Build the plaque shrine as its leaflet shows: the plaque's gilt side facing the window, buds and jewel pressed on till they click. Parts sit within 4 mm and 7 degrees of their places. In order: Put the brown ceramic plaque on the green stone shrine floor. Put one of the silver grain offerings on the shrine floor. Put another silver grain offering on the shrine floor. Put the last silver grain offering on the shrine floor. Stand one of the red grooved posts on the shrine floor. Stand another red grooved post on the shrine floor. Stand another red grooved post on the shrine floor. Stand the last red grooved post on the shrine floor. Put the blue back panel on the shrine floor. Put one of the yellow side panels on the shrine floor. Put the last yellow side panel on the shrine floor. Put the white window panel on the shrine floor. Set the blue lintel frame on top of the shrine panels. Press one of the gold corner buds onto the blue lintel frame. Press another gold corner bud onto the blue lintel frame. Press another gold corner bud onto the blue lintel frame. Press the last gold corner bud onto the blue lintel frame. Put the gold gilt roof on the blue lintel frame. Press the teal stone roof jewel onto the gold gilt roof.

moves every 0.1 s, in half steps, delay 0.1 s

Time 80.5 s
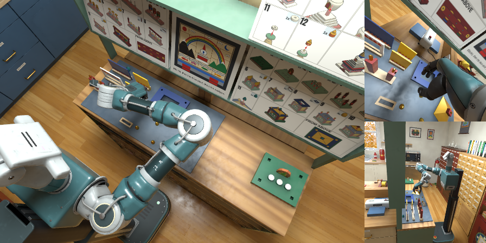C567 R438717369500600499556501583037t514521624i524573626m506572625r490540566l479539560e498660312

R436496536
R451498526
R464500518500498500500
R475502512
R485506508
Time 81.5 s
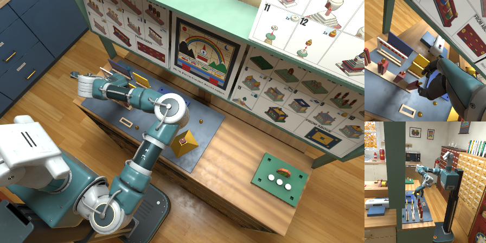C567 R420718379500600499553501585037t514521624i524573626m506572625r490540566l479539560e483662325

hold
hold
hold
R499502499
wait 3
R498514496
R500528494
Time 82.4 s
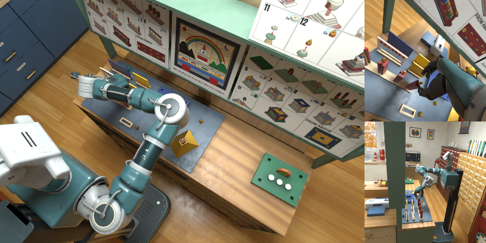C567 R420719379500600499553501585037t514521624i524573626m506572625r490540566l479539560e483662325

R501540496e501516501
R501540496
R497534497503500500500
R497524497
R499516499
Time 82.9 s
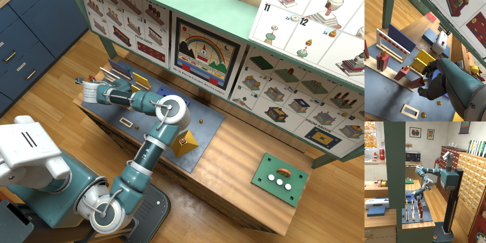C567 R421727378500600500553500585037t514521624i524573626m506572625r490540566l479539560e483666325

R499510499
hold
hold
R499500499
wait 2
Rt501505500i500493499m500496500
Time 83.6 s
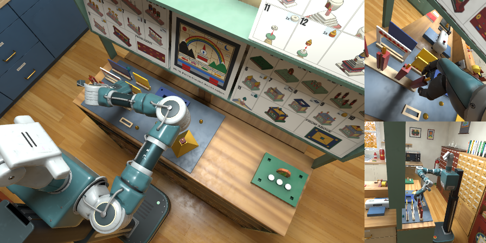C567 R421730378500600500553500585037t514521624i524573626m506572625r490540566l479539560e483668325

hold
Rt500505500i499493499m500496500
Rt500504500i499495500m500496500
Rt500504500m500496500
Rt500504500i500496500m500496500
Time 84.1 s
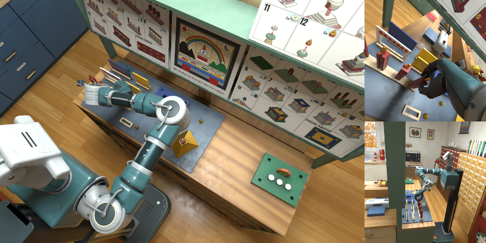C567 R421730378500600500553500585024t515527624i523564625m506567625r490540566l479539560e483668325

Rt500504500i500496500m500496500
Rt500504500i500496500m500496500
Rt500499500i500501500m500496500
Rt500499500m500495500
Rt500506498i500497499m500499499
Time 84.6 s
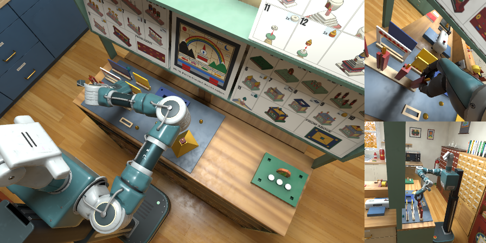C567 R421730378500600500553500585018t515528625i524562625m506562625r490540566l479539560e483668325

Rt501512497i500494499m500499499r500500498l500500498
Rt501514496m500498498r500500497
Rt501511497m500496498l501500497
Ri499494498r500500497
Ri498494498r500500497l501501497
hold
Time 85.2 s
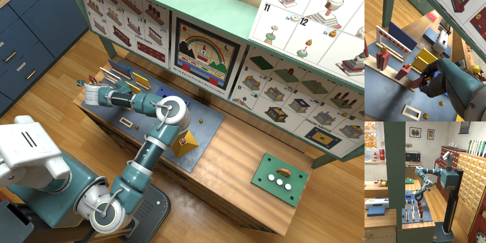C567 R421730378500600501553500585016t515531624i524561626m506562625r490540563l479539557e483668325

Rr500500497l500500498
Rr500500497l500500498
hold
R497492500t502515496i499492498m500493498r499501498l500501498
R499480499t503519494i499490497m500491497
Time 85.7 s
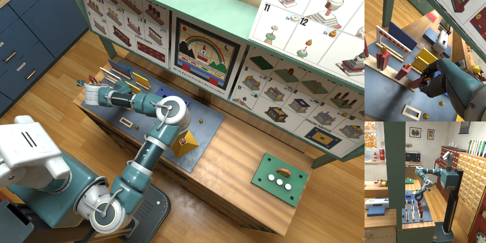C567 R421730378500600500553500585016t515531624i523561625m506562625r491540559l479540553e483668325

R499470499
R500464497t502520494i498489496m499491496r500501499l500501499
R508464494
R524466486
R545468479t503520493r500501499e543478466
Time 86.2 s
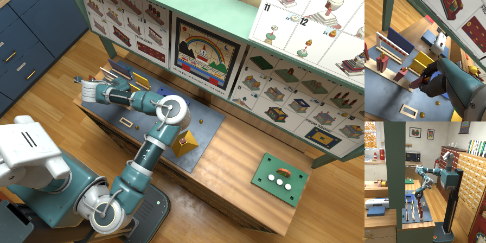C567 R422723378500600500553500585015t515531624i524561625m506561625r490541557l478541552e484664324

R563474471e554480454
R582480462e570486437
R599484453e584494417
R614488445e587500398
R621492444e589508381
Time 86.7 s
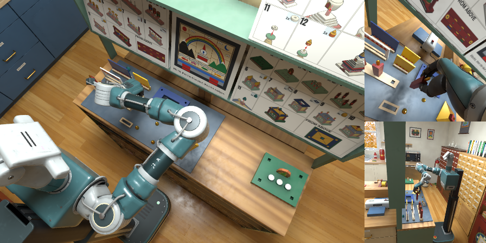C567 R440717370500600501553500585014t515532624i524561625m506561625r490542556l478542551e500660310

R623494442e581510370
R623496442e568512363
R623498439499502499500e555514357
R621496438e542516353
R620496437e526520355
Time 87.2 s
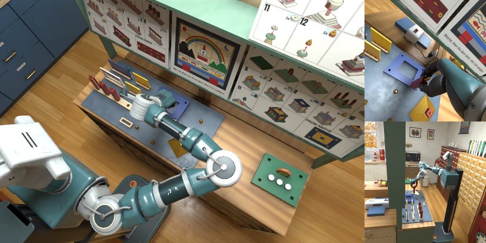C567 R473716355500600500553500585014t515532624i524561625m506561625r490542556l478542551e520662277

R620496434e512520355
R618498432e502526354
R618496430e490524362
R616496428501502499500
R614496426
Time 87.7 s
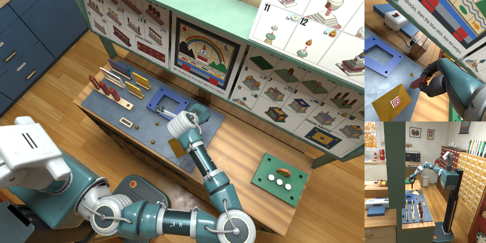C567 R504715338499600500554500584014t515532624i524561625m506561625r490542556l478542551e523668240

R612496424
R612496421
R611496420
R609496416
R606496416
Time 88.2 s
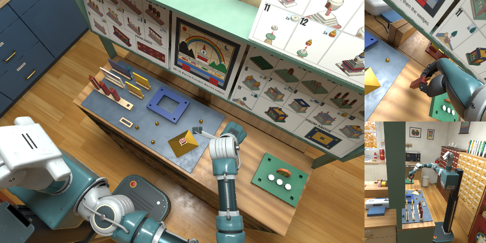C567 R534714318500600501554500584014t515532624i524561625m506561625r490542556l478542551e516674215

R605496417500502497500
R598502425
R588506432
R573508442t502519494i498488496r500501499
R558510453
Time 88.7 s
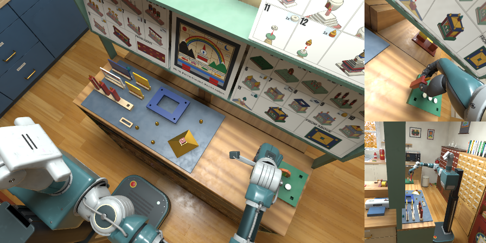C567 R561715298500600500555500584014t515532624i524561625m506561625r490542556l478542551e510675205

R541512465
R529514475
R518516484t501513496i499491497m500494498l500500499
R511518488
R504518493
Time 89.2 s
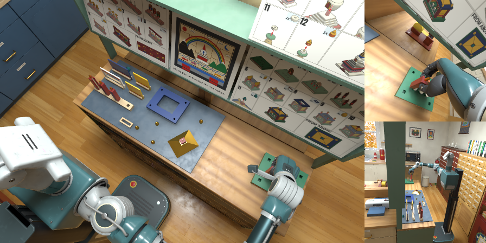C567 R573719289500600500555500584015t515531624i524561625m506561625r490543556l478542551e509676205

R500514497t502514496
R497508500
R497502500
hold
R497498500
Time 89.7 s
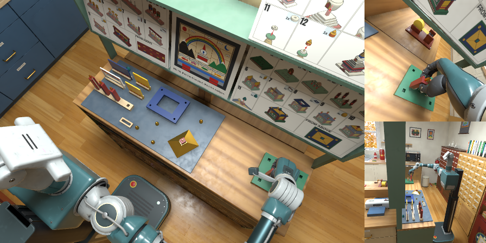C567 R574722289500600500555500584015t514531624i524560625m506562625r490543555l478542550e509676204

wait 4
R494498500
hold
hold
hold
R497484500
R496470499t503514496
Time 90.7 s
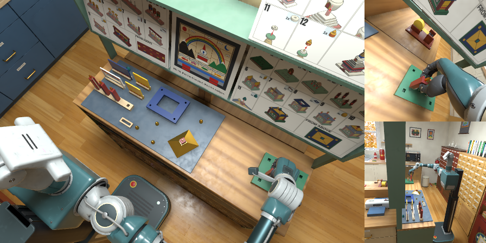C567 R574722289500600500555500584015t514531624i524560625m506562625r490543555l478542550e509676204

R494462500
R491462497
R481470494
R471482487
R470504488
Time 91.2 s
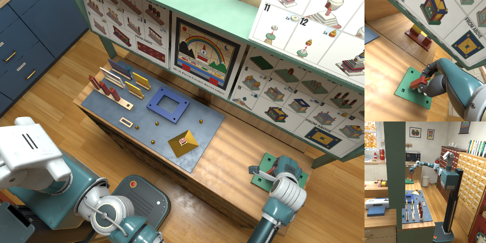C567 R572714288500600500555500584015t515531624i524560625m506561625r490543555l478542550e509676204

R477520489
R486532495
R491534497
R494528500501500501500
R496516499
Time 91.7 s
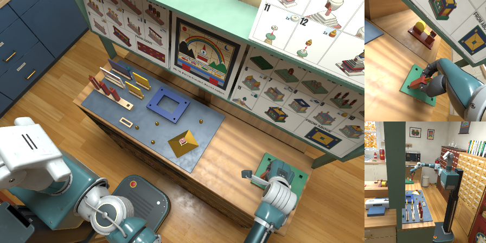C567 R568721286500600500555500584015t515531624i524560625m506561625r490543555l478542550e506676200

hold
R496500499
R497500500
R497500500
hold
hold
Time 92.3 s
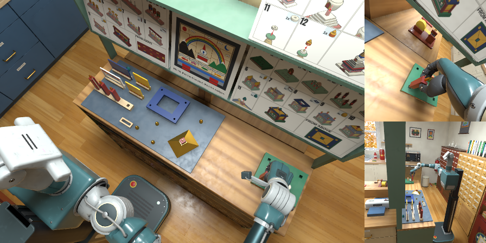C567 R568722286500600501555500584015t515531624i524560625m506561625r490543555l478542550e506676200

R499500499501506499500
R500502497501510499500
R498506496
R496508499
R497508500
R497504500
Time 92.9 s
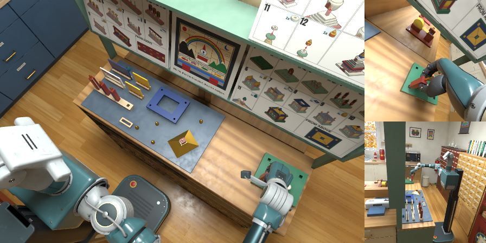C567 R568724285500600501558499581015t515531624i524560625m506561625r490543555l478542550e505676199

R497502500
hold
hold
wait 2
R497500500
R496504499500502500500
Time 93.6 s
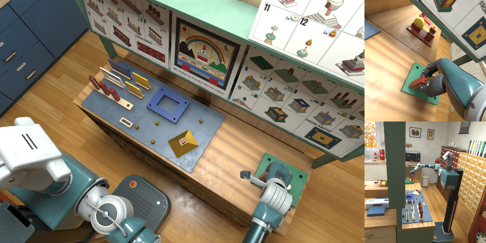C567 R568725286500600501558499581015t515531624i524560625m506561625r490543555l478542550e505676199

R496504499t503513496i498490496m500494497
R496504499
R497504500
R497504500
R497504500
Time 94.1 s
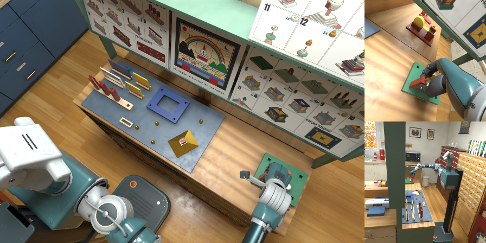C567 R568726286500600501559499581015t515530624i524560625m506561625r490543555l478542550e505676199

R497506500
R497506500
R497508500
R497508500
R496508499
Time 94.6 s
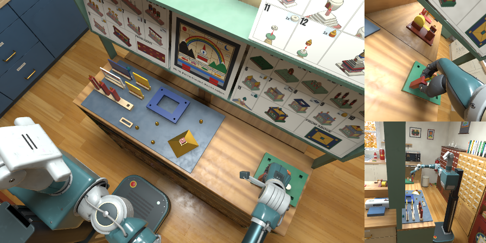C567 R568728286500600501559499581015t515530624i524560625m506561625r490543555l478542550e505676199

R496506499
R497506500
R497506500
R497506500
hold
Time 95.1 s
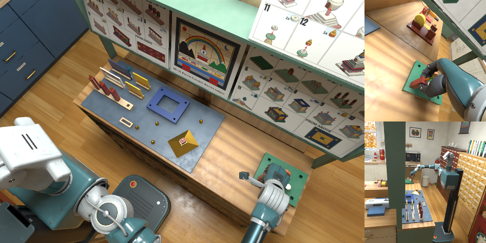C567 R568730286500600501559499581015t515530624i524560625m506561625r490543555l478542550e506676199

R497498500t502517496
Rt502518495i498490497m500494498
hold
Rt503517495
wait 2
Rt502512497i498492497m500495498
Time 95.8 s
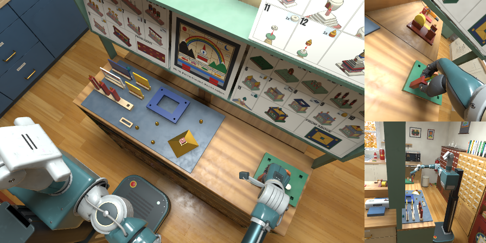C567 R568730286500600501559499581015t515531625i524560625m507561625r490543555l478542550e506676199

Rt500503499i499498499m500499499
Rt500499500i500501500m500501500
Rt500499500i500502500m500501500
Rt500498500i500502500m500502500
R496498499t500498500i500502500m500503500
Rt500494500i500507500m500507500r500499502l500499501
Rt500493500i500510500m500509500r500499504l501498505
Ri500508500m500507500r500498507l501499504
Rr500500505l501499506
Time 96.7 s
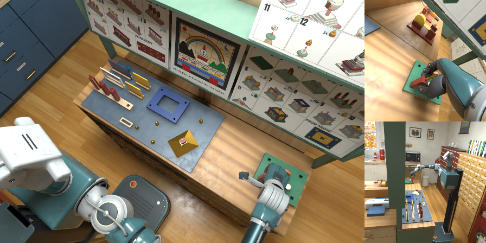C567 R568730285500600501559499581029t515524625i524568625m507569625r490542557l478540552e505676199

Rr500499502
Rr500500502l500499504
R497496500l500500502
R497484500r500500502l500500502
R496472502r500500502
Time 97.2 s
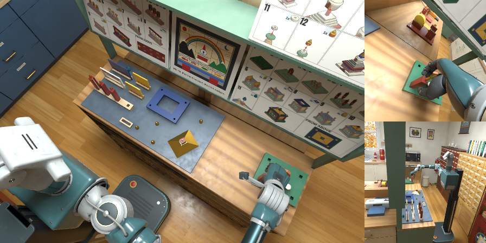C567 R568730285500600501559499581036t515521625i524572625m507572625r490541563l478539558e505676199

R487468505
R479472511r500500502
R464478521r500499501
R449484531r500499501
R431488542
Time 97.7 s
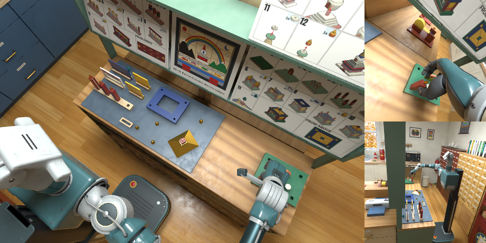C567 R565723288500600501559499581036t515521625i524572625m507572625r490541566l478539560e505676199

R417490551500498500500
R400490563
R386492572
R379494576499498501500
R378494575
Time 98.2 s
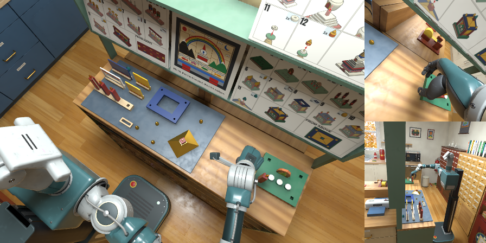C567 R542721302501600501559498581036t515521625i524572625m507572625r490540566l478539560e507675201

R378494575
R378494578500498500500
R378494578
R378494575499498501500
R378494575
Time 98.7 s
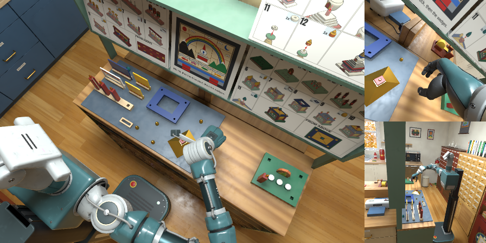C567 R511720321501600501557499582036t515521625i524572625m507572625r490540566l478539560e518676221

R378494575500498500500
R377494576500498500500
R377494576
R379494576500498500500
R378494575500496500500
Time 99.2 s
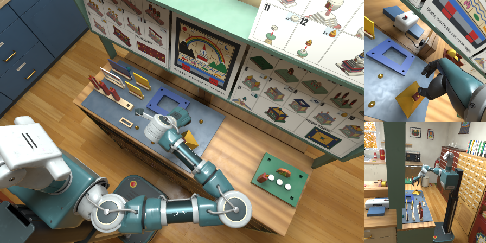C567 R480718341500600501557499582036t515521625i524572625m507572625r490540566l478539560e524678261

R378494575
R378494575
R378496575500498500500
R376496573
R379494573500498500500
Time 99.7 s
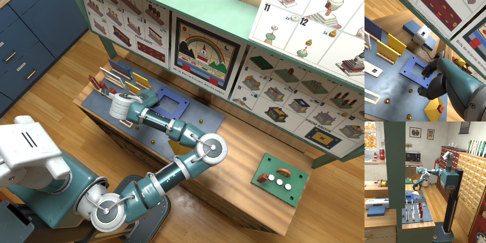C567 R450717360500600500555499583036t515521625i524572625m507572625r490540566l478539560e509679302

R382494573
R390498567500498500500
R400500560
R415500549
R432502540
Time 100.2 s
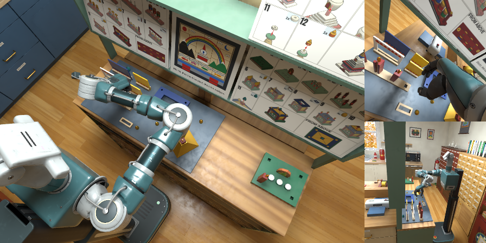C567 R420716378501600499554500584036t515521625i524572625m507572625r490540566l478539560e483679326

R450504530
R464504521
R476504514
R485506508
R492508503
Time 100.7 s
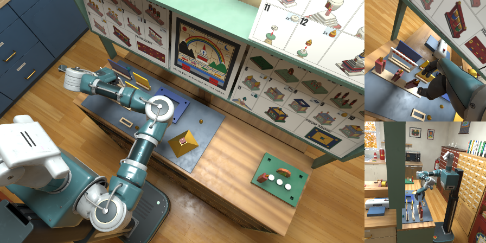C567 R408717386501600500554500584036t515521625i524572625m507572625r490540566l478539560e470679332

R494510500
hold
R499504499
hold
hold
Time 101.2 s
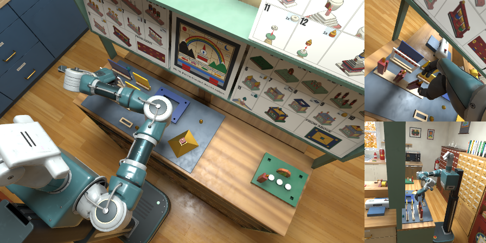C567 R407719387501600500554499584036t515521625i524572625m507572625r490540566l478539560e469680333

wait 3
R501500496
Re510388493
Re508388494
hold
hold
R500518497e504498498
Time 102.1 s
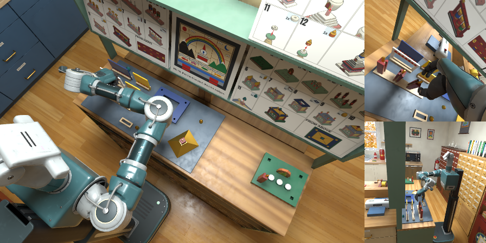C567 R407719387501600500554500584036t515521625i524572625m507572625r490540566l478539560e469680332

R501538499e508494497
R501544499499498501500e508498497
R500538500
R500526500500500500500
R499516499
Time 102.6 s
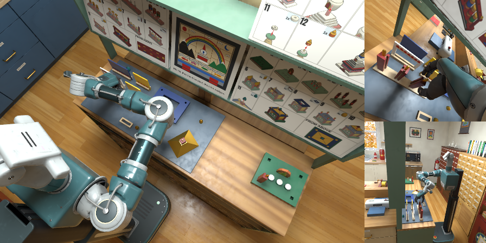C567 R407728387500600499553501585036t515521625i524572625m507572625r490540566l478539560e470680332

hold
hold
R500500497
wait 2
R499500499
Rt500504500i500497500m500497500
Rt500506500i500495500m500495500
Rt500506500i500495500
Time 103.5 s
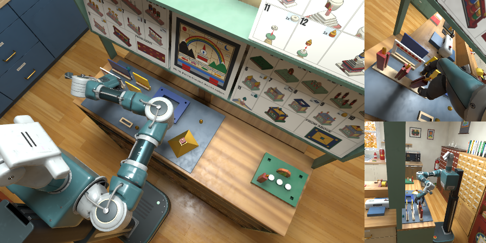C567 R407730387500600500553500585035t515521625i524572625m507572625r490540566l478539560e470682332

Rt500506500i500495500m500495500
Rt500505500i500495500m500495500
Rt500505500i500495500m500495500
Rt500505500i500495500m500495500
Rt500501500i500494500m500495500
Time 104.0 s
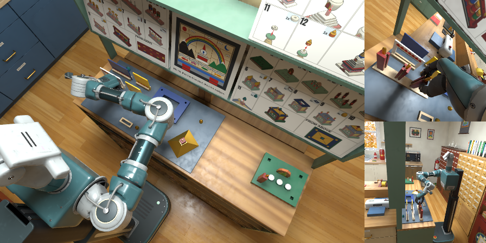C567 R407730387500600500553500585019t515530625i524564626m507564625r490540566l478539560e470682332

Rt500503499i499498500m500499500
Rt501508498i499497499m500498499r500500499l501500499
Rt501514496i499497498m499498498r500500497l501500497
Ri499496498m499496498
Ri499494498m499495498r500500497
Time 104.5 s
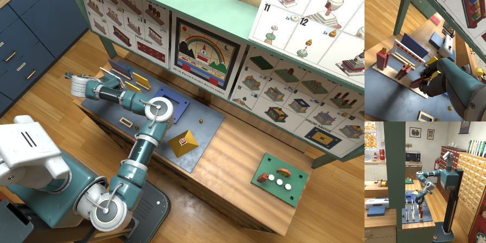C567 R407730387500600500553500585016t515531625i524562626m507563625r490540565l479539559e470682332

R499498499t501513497i499492498m500493498r500500497l500500498
R499486499t502519494i499489497m500490496l500500498
R499472499t502521493i498488497m500490496r500500497l500500498
R500464497i498489496r500500497l501501498
R503462494m499490496l501501498
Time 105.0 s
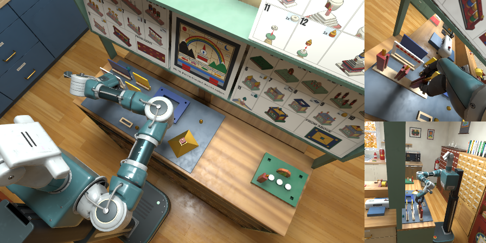C567 R407727387500600500553500585015t515532625i524562626m506562625r491540561l479539555e470680332

R516462485
R532464475r499501498l500500498
R551468463
R568470451e575410455
R586474438r500501499l500501499e589414440
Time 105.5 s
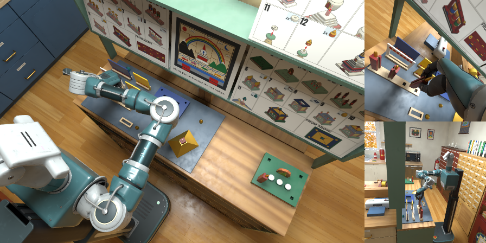C567 R414718382500600500553500585015t514532625i523561625m506562625r490540557l479540552e477677329

R602474426e604454422
R611484420e607494409
R615484418r500502499e605492393
R615486418
R613486417
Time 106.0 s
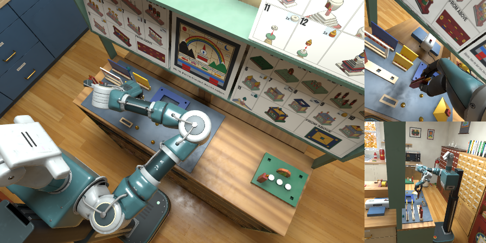C567 R440713364500600500553500585015t514532625i523561625m506562625r490542556l478541551e503664309

R613486417
R613486417e565506339
R613486420e551518331
R613486420
R613486420
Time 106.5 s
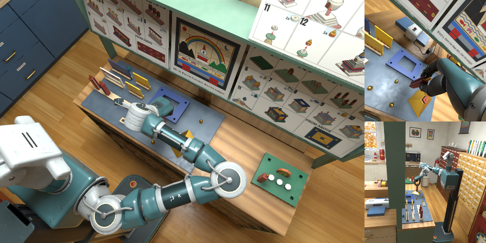C567 R471709343500600500553500585015t514532625i523561625m506562625r490543556l478541551e522667270

R613486420
R612486418500502500500
R615486418
R615484418
R615486418500500497500
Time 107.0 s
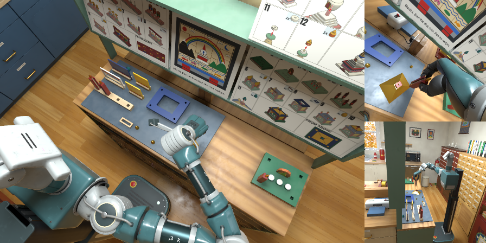C567 R501706322499600500554501584015t514532625i523561625m506562625r490543556l478541551e520672226

R613486420
R612486418
R613484417e455510434
R613484417e464512450
R615486418e475508465
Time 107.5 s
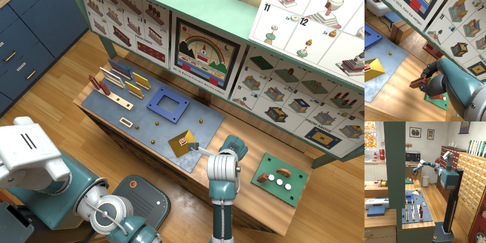C567 R531703301500600500554501584015t514532625i523561625m506562625r490543556l478541551e507674202

R613486420500502497500e484504476
R613486420e491502489
R613486420e501502501
R615494421
R612504427
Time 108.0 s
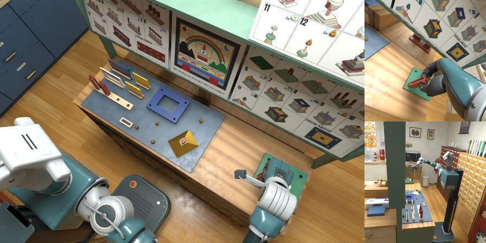C567 R562699280500600500554500584015t514532625i523561625m506562625r490543556l478541551e504676197

R607518438
R597532452
R583550470
R566560485
R547564500
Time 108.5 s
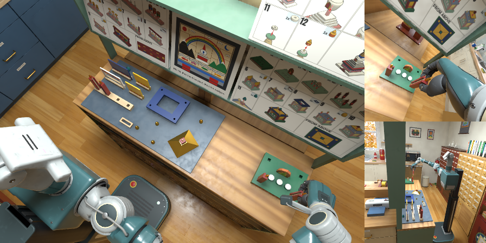C567 R589706266499600500554500584015t514532625i523561625m506562625r490543556l478541551e509675205

R530560509
R516548512
R507536510
R503522506
R497512503
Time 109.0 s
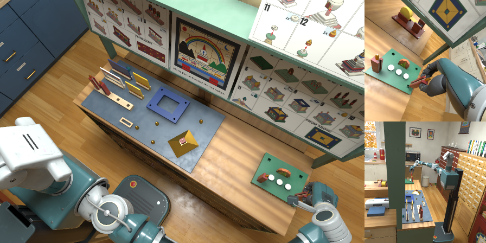C567 R598720267500600499554501584015t514532625i523561625m506562625r490543556l478541551e513675210

R496506502
hold
hold
hold
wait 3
R493498502
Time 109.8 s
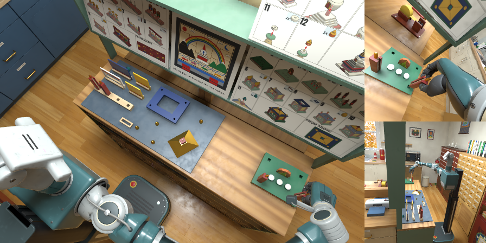C567 R598722267500600499554500584015t514532625i523561625m506562625r490543556l478541551e513676211

hold
R494496500
hold
hold
R494500497
R493502496500502500500
